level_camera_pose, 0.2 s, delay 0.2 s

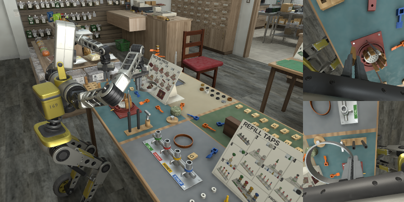R -72 518 1104, 0 100 0, -79 0 -62, 3. L -313 610 1438, 0 100 0, 100 0 -4, 8. Base. Camera 817, 0 48 88, 100 0 0
R482630526500600500421500438003 L422652609500600500600500496008 B500500500

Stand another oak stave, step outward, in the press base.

R482630526500600500421500438000 L434653596500600500599500515000
